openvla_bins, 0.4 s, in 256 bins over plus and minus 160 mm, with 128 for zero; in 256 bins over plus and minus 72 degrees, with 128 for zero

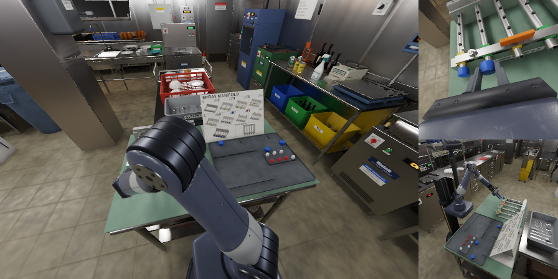R -306 133 680, -17 -6 98, 98 -15 16, 31. Base. Camera 656, 0 -72 -69

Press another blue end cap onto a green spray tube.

128 131 131 128 128 128 0 128 128 128
